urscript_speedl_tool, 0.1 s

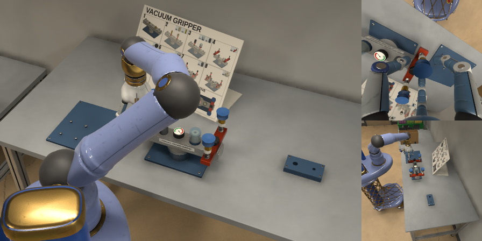R -121 964 1038, -2 100 2, -91 -3 41, 54, tips 0 -35 147, 31 18 147, -30 18 147. Base. Camera 1145, 1 68 73, 100 -1 0

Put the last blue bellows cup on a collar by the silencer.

speedl(in_tool([0.000, 0.004, -0.055, 0.00, 0.00, 0.00]), a=5)
rq_move(157)
set_thumb([0.000, 0.000, 0.000])
set_index([0.000, 0.000, 0.000])
set_middle([0.000, 0.000, 0.000])
set_base([0.000, 0.000, 0.00])
